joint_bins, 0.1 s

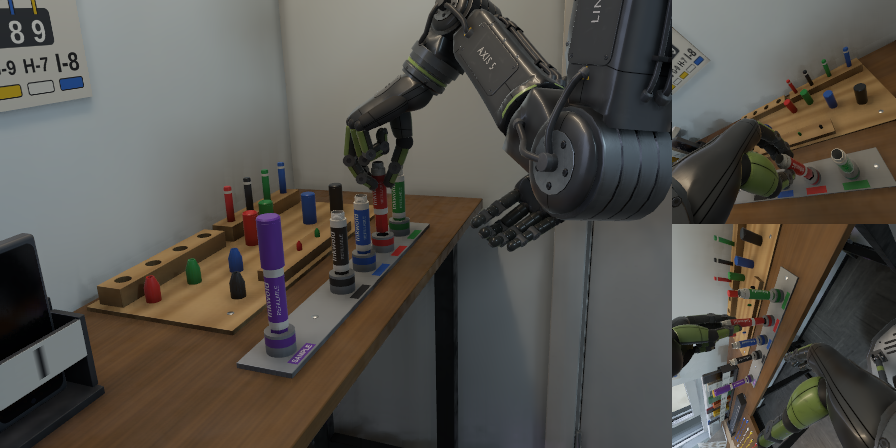R joints -22 11 -36 109 51 -36 75, 232 113 833, -6 100 8, 61 10 -79, 96, tips 15 -12 123, 21 106 124, 4 106 125, -13 107 122, -28 104 102. L joints 0 11 -27 123 -26 -100 60, 384 181 848, 4 -1 -100, -78 -63 -3, 8, tips 14 -35 124, 23 -61 126, 6 -55 125, -10 -43 56, -22 -42 51. Torso joints 476. Camera -161 775 1045, 70 -65 -30, -70 -71 -6

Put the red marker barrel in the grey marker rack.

128 128 128 128 128 128 128 255 128 128 128 128 128 128 128 128 128 128 128 128 128 128 128 127 128 128 127 127 130 129 0 128 128 128 128 128 128 128 128 128 128 128 128 128 128 128 128
